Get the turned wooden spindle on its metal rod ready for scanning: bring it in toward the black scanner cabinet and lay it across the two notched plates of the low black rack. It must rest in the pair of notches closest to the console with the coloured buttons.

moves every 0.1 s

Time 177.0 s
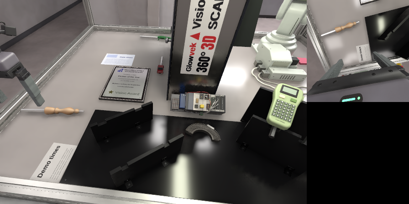C545 R402588337500600500599500489110e385480270

R500500500500500500460
R497502506500503500460
R493505515501508500460
R489510524502515500460
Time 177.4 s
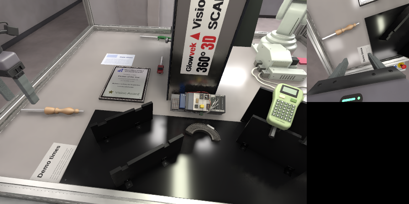C545 R400589342500600501598500480070e385482272

R486514530504521500472
R486517531505525500500
R487518529505527500500
R488519527505528499500
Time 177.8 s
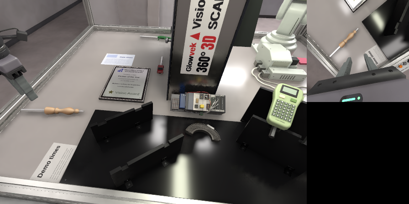C545 R394597355502600506583502444046e382490280

R489520525505529499500
R489520524506529500500
R490521523506528500500
R490522522505528500500
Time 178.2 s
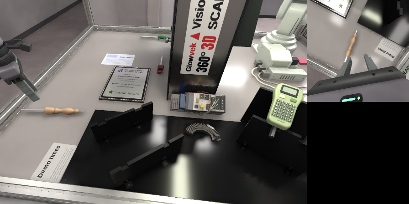C545 R390606365507599510551505414046e379500287

R491524522505529500500
R491528523506529499500
R491531523506528499500
R491533521505524500500
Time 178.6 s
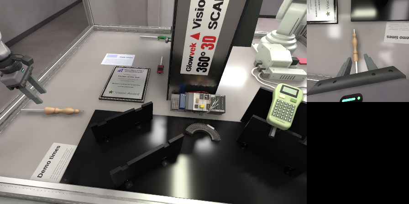C545 R385619374512599512511511401046e375514294

R493533518504518500500
R496528513503511499500
R498522508
R499515505
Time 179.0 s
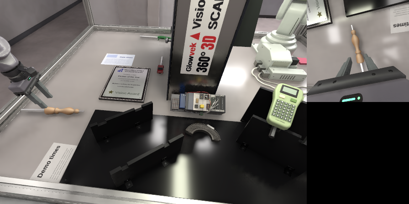C545 R384630379515598512497513401046e372529298

R500509503
R500505501
hold
hold
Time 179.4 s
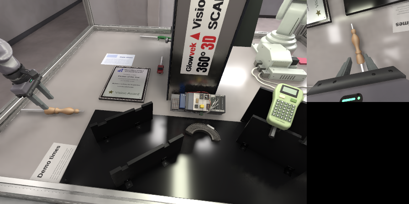C545 R384632380515598513497514401046e372531298

R501501500
R501507501
R501515501
R502522501
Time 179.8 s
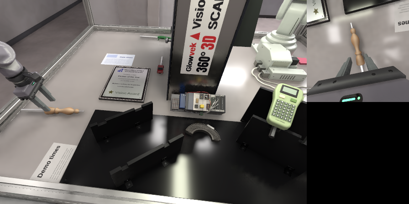C545 R384636380515598513497513401046e373535299

R502524502
R502522502
R501518502
R501512501
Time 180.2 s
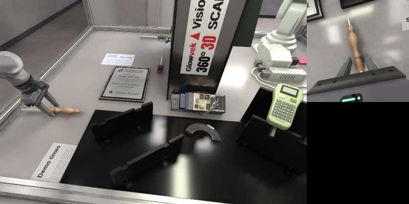C545 R385645380515598513497513401046e373545299

R501508501
hold
hold
hold
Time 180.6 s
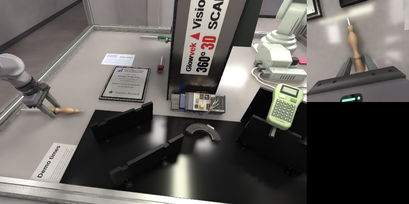C545 R385647380515598513497514401046e373547299

R500500500500500500460
R500500500500500500460
R500500500500500500460
R500500500500500500467
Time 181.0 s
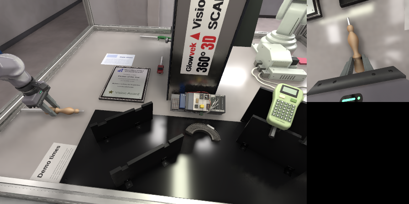C545 R385647380515598513497514401030e373547299

hold
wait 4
R500493500
R500484500501499501500
R500473500500496500500
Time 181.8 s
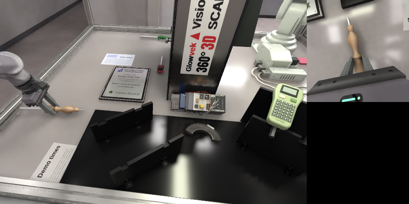C545 R385644381514598514498514401030e373542299

R501464499500493500500
R503456497500487500500
R508451494499480500500
R517455487499475500500
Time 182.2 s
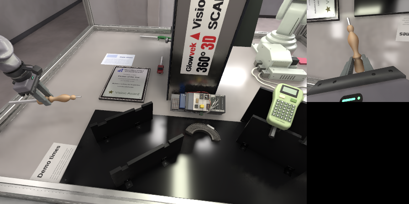C545 R387625380511598518518515403030e375523297

R526463481499473500500
R532473478499473499500
R534482476499473499500
R534489476499473500500
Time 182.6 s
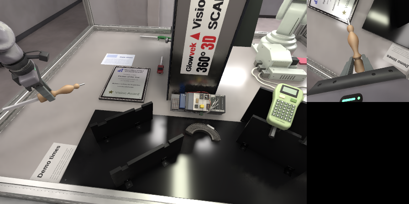C545 R399613370504598521556515419030e385505289

R534492476499472500500
R533494476499472500500
R532496476499473500500
R533497476500473499500
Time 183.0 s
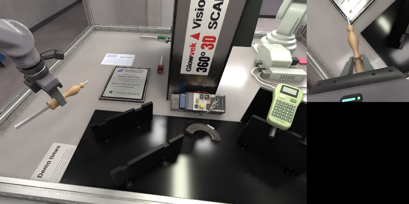C545 R414610360495598521585515449030e395499283

R533497476500472499500
R533498475499472500500
R534499475500473500500
R535500474500473500500
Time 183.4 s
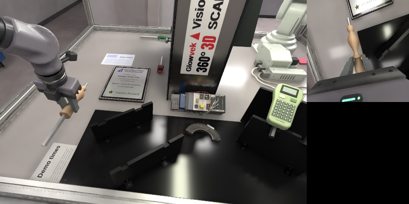C545 R428609349487598518598515490030e406499278

R537500473500473499500
R539501471500473499500
R541501470500473499500
R543502469499475499500
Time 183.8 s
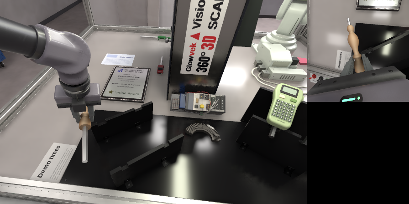C545 R445609336481597512594514531030e417502273

R543504469499479499500
R538505473500486499500
R532505478500493499500
R524505483
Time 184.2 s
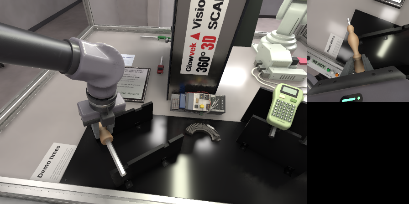C545 R462611324479598507584514552030e426508269

R517505488
R510505493
R504504497
R501502500500500500500
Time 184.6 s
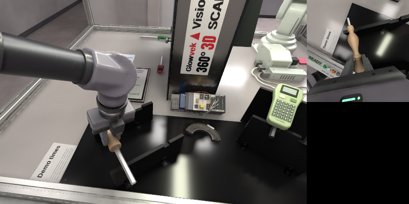C545 R467614320480598507584514552030e429510267

hold
R500500500
hold
R500500500
R499504502
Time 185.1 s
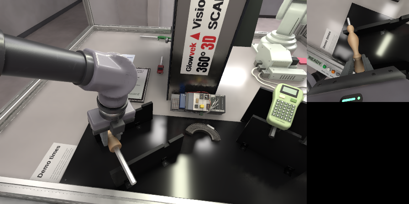C545 R467614320480598507584514552030e429510267

R498508504
R498512504
R498513503
R499511502
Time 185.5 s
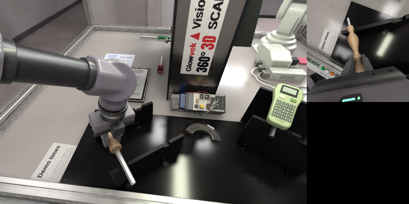C545 R466619322480598507584514552030e430514269

R500509501
R500507501
R500505500
R500503500
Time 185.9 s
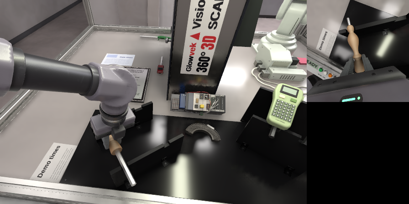C545 R466622322480598507584514552030e430516269

R500502500
R500501500500499500500
hold
hold
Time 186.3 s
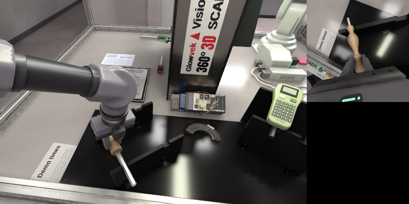C545 R466623322480598507584514552030e430516269

R500501500500500500540
hold
hold
hold
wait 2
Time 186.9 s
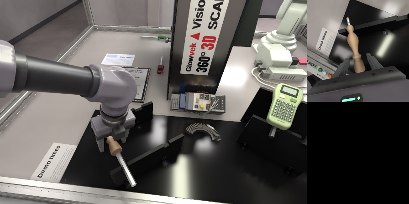C545 R466623322480598507584514552070e430517270

R500498500
R501489499
R501478498
R501466497
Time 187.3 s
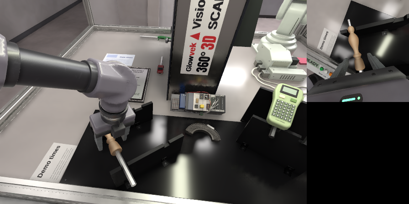C545 R467618322480598507584513553070e429513268

R501457496
R501455494
R500458493
R500467494
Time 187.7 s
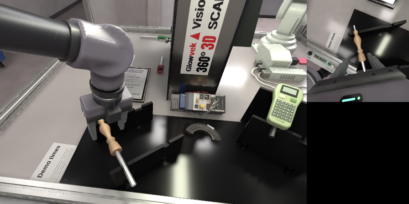C545 R467599319480598508584513552070e426502264

R500477495
R500488497
hold
hold
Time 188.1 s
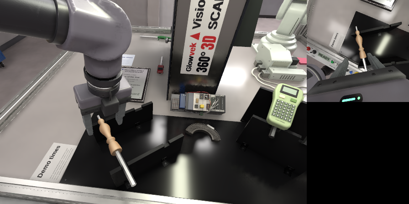C545 R467593318480598507584513552070e425499263

hold
hold
hold
hold
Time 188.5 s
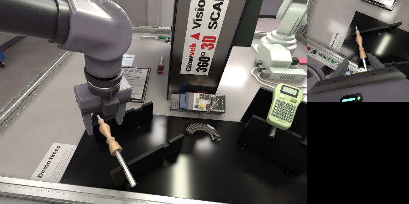C545 R467593318480598507584514552070e425499263

hold
hold
hold
hold
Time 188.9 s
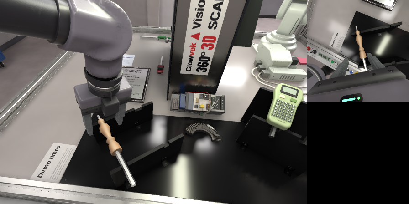C545 R467593318480598507584514552070e425499263

done
